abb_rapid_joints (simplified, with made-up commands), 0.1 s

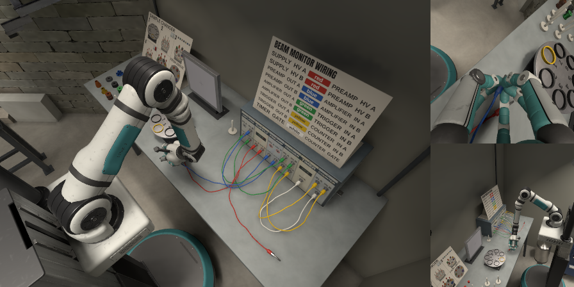R joints -7 52 123 -101 -47 115, 395 225 72, -17 70 -70, 98 1 -22, 10, tips 0 -12 143, 9 -3 141, 6 9 141, -5 15 143, -13 -9 143. Torso joints 844. Base. Camera 186 -435 1064, 34 46 -82, 74 -67 -7
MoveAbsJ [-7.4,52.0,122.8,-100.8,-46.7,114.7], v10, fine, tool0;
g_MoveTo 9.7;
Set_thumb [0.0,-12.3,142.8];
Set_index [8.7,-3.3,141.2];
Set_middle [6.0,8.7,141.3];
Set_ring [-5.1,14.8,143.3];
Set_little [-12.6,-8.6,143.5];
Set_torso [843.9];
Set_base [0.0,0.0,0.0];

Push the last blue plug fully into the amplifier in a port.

MoveAbsJ [-6.9,47.7,127.1,-91.3,-45.1,111.9], v400, fine, tool0;
g_MoveTo 0.0;
Set_thumb [0.0,-9.2,141.0];
Set_index [4.4,-1.3,138.6];
Set_middle [3.6,4.4,138.7];
Set_ring [-3.4,4.1,138.4];
Set_little [-5.1,-1.4,138.7];
